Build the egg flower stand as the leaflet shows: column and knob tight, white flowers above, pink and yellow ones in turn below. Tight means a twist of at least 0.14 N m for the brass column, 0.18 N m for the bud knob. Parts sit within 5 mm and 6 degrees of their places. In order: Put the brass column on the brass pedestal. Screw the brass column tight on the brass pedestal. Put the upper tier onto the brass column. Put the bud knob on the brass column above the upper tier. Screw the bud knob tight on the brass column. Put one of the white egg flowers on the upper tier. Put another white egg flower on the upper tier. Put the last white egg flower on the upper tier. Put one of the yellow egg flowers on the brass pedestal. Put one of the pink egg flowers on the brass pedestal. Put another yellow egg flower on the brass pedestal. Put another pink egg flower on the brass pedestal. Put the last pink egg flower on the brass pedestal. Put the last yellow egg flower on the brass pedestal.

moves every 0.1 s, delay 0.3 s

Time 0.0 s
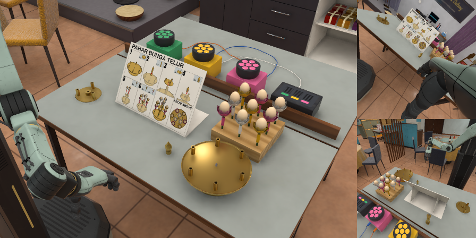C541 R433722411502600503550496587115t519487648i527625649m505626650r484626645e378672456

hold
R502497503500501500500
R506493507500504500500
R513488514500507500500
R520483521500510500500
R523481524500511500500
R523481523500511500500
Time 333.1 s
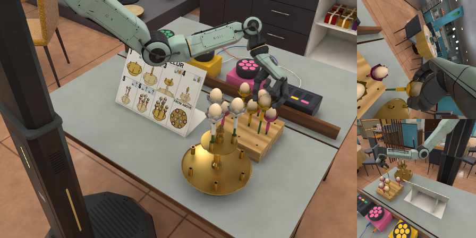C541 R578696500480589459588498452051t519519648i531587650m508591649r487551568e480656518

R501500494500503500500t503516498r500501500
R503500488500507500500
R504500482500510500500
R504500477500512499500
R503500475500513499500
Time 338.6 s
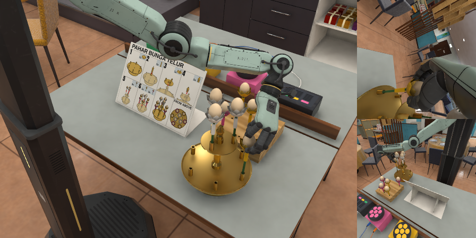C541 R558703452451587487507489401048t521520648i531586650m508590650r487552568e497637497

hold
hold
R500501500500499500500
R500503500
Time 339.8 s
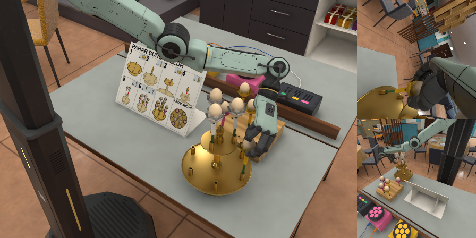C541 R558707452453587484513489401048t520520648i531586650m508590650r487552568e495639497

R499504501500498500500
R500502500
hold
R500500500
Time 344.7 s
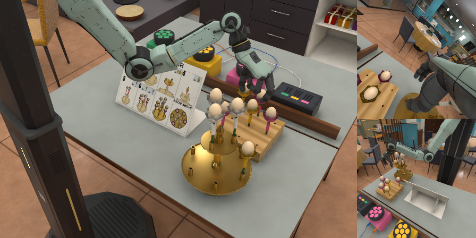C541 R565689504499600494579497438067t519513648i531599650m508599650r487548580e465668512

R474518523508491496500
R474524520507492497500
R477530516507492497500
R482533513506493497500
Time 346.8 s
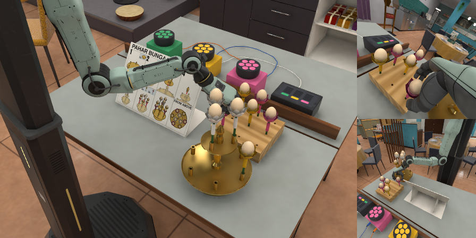C541 R545724523511598515593495462066t519513648i531599650m508599650r487548580e427682509

R499499500t500505500i500495500m500495500
Rt500505500i500495500
Rt500504500i500495500m500495500
Rt500504500i500495500m500495500
Rt500499500i500500501m500495500
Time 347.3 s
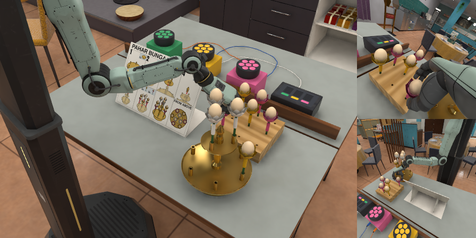C541 R545724523511598515593495462059t520517648i531595650m508596650r487548580e427682509

Ri500501500m500495500
Rt500502500i500499500m500499500
Rt500510499i499495499m500498499r500500498
Rt501516498i499492499m500496499r500500496
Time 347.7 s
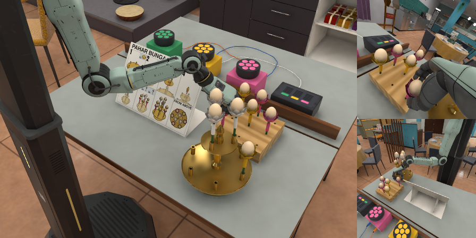C541 R545724523511598515593495462055t519517649i531593650m508591650r487548580e427682509

Rt501517498i499492499m500494498
Ri499491499m500492498r500500496
Rr500500497
Rr500500497
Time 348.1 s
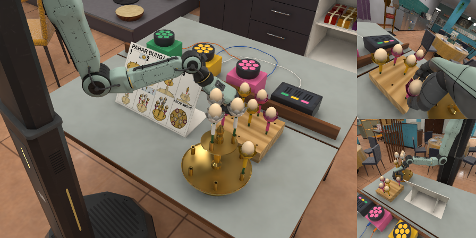C541 R545724523511598515593495462052t519520648i531592650m508590650r487548577e427682509

Rt501515498r500501497
hold
Rr500501497
hold
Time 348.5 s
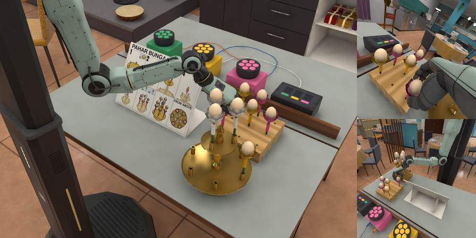C541 R545724523511598515593495462051t519520648i531591650m508590649r487548573e427682509

Rr500501497
R500497500
R500494500
R500490500r500501499
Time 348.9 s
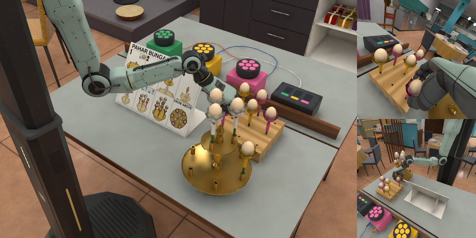C541 R545724523511598515593495462051t519520648i531591650m508590649r487550570e427682509

R500487500
R500485500
R500485499
R500486500
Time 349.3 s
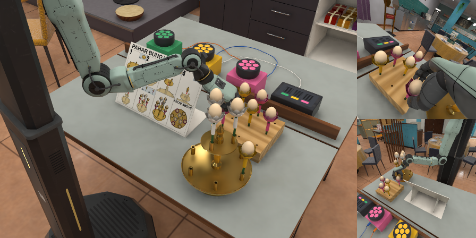C541 R545721523511598515593495462051t519520648i531591650m508590649r487551568e427682509

R500486500
R500485500
R499484500
R498479500
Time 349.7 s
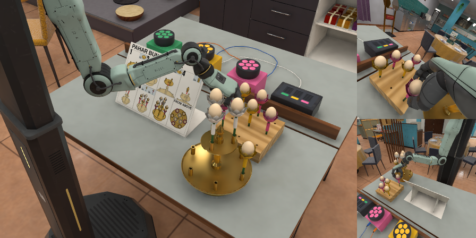C541 R545715523511598515592495462051t519520648i531591650m508590649r487551568e428682509

R495475499
R487477496500498501500
R479482494500497501500
R475486493500496500500
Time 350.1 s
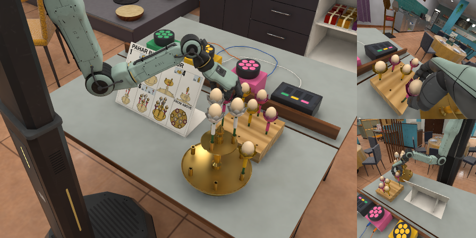C541 R544707522512598515592495462051t519520648i531591650m508590649r487551568e430682509

R473488493500496500500
R473491492500497500500
R473493490500497501500
R473494488500497501500
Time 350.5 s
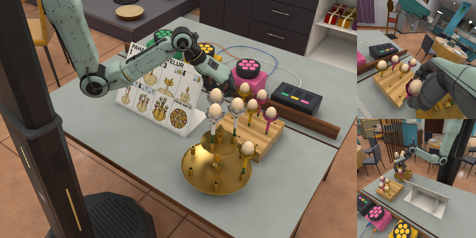C541 R535699520511598516594495467051t519520648i531591650m508590649r487551568e425682508

R473496485500497501500
R474498484500499501500
R475500483500502500500
R477500481500503500500
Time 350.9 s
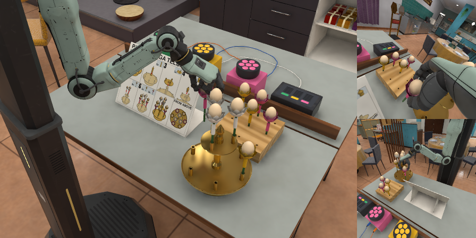C541 R523696515510598516596495471051t519520648i531591650m508590649r487551568e415683507

R478500480500503501500
R479500479500503501500
R479500478
R478500477500502500500
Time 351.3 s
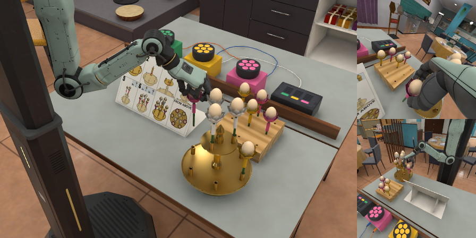C541 R512695507511598517595495469051t519520648i531591650m508590649r487551568e404683507

R477499476500503500500
R478499475499503501500
R482500474499504501500
R486501474500504500500
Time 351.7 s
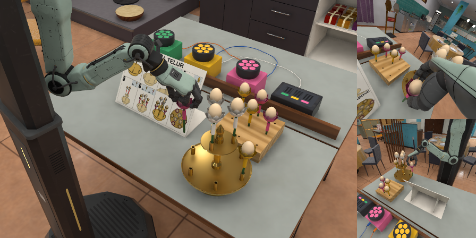C541 R502695497511598517594495465051t519520648i531591650m508590649r487551568e395682510

R489500473500505500500
R493501472499505501500
R496501472499505501500
R498501471499505500500
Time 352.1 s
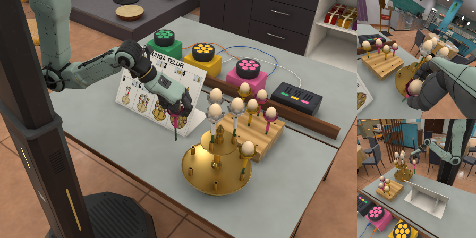C541 R495695486512598516592495460051t519520648i531591650m508590649r487551568e391681515

R500500471499505500500
R503500470500506501500
R505499469500505500500
R508500470499503500500
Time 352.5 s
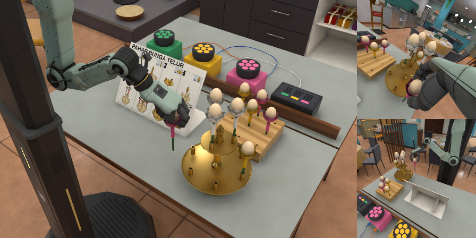C541 R493696474513598515588495453051t519520648i531591650m508590649r487551568e395681517

R510500471
R513500472499499500500
R516500474500498500500
R517500475500498500500
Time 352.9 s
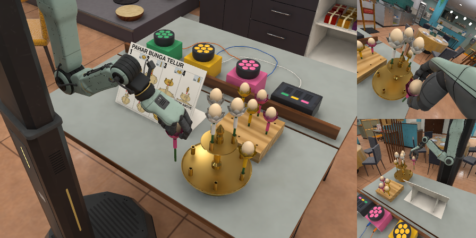C541 R496696460514598514585496448051t519520648i531591650m508590649r487551568e403683513

R518499476499498500500
R520500478499498500500
R523500480499498500500
R526501484500495500500
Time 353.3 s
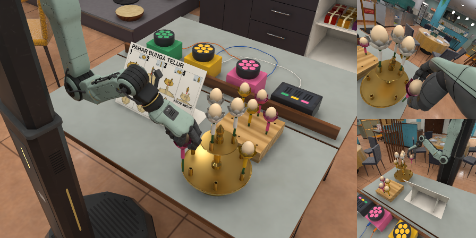C541 R503696449513598515587496451051t519520648i531591650m508590649r487551568e414683504

R528502489500493500500
R528503493499492499500
R528502496499491499500
R528503500500491499500
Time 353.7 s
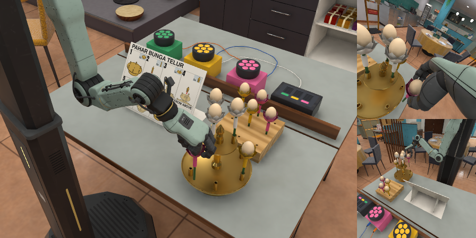C541 R513697441511598516590496456051t519520648i531591650m508590649r487551568e424682495

R527504504500492499500
R521504506500494499500
R514503507500496500500
R506502505
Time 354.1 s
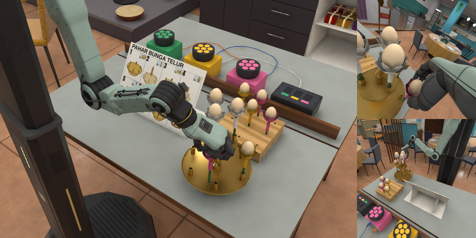C541 R526698439510598517595496469051t519520648i531591650m508590649r487551568e433679487

R501500502
hold
R500499500500500499500
hold
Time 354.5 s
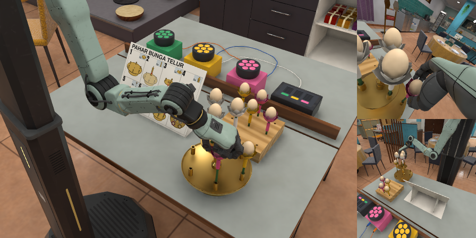C541 R531700441508598517596496474051t519520648i531591650m508590649r487551568e437678485

R500500500
hold
hold
R500501500
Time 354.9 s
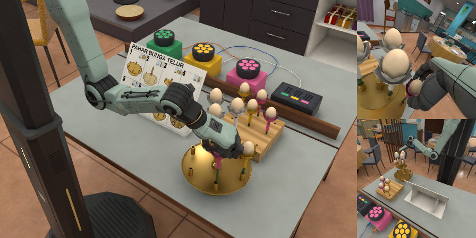C541 R531699441509598517596496474051t519520648i531591650m508590649r487551568e437678486

R500502500499500501500
hold
R499501500
hold
R499501500
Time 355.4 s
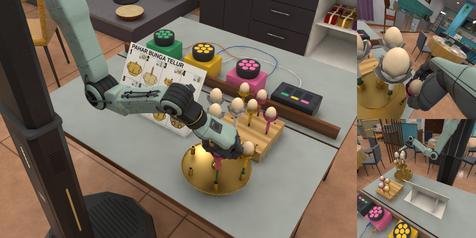C541 R531700441508598517596496474051t519520648i531591650m508590649r487551568e437678486

R500502500
R500503500
R500503501
R500503501
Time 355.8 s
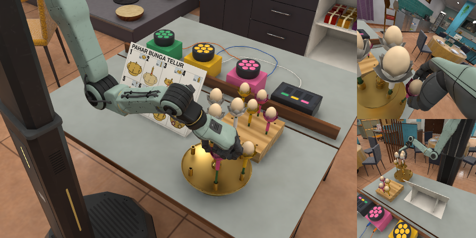C541 R531701441508598516596496474051t519520648i531591650m508590649r487551568e436678486

hold
hold
R500500500
hold
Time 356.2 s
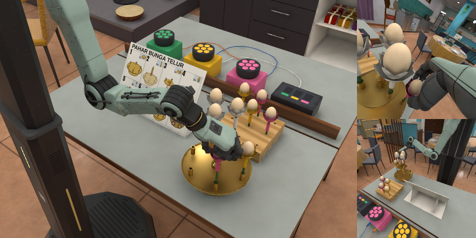C541 R531702442508598516596496474051t519520648i531591650m508590649r487551568e436678486

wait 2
R499501500
R499503500
R499505500
R499506501
R499507501
R500507501
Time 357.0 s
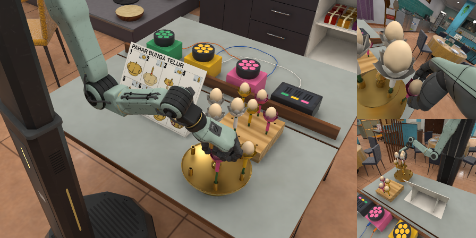C541 R531703441508598516596496474051t519520648i531591650m508590649r487551568e436678486

R500507500
R500507500
R500507500
R499506499
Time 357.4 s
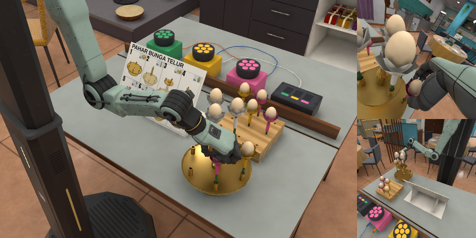C541 R530706442509598516596496474051t519520648i531591650m508590649r487551568e435679487

R499504499
R499502499
R500501500t500515498i500491499m500493499
R500500500500500501500i500491499m500493499
